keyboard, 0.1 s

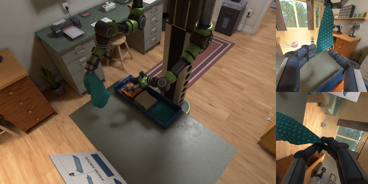R -306 609 674, -48 51 -71, -7 -83 -55, 0, tips 0 -6 147, 12 5 148, -12 4 148. L -130 756 690, -98 7 -21, -21 3 98, 32, tips 0 25 146, 12 -23 147, -12 -24 146. Base. Camera 950, -5 77 64, 100 7 0

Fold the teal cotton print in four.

R> a1 i2 q1 j2
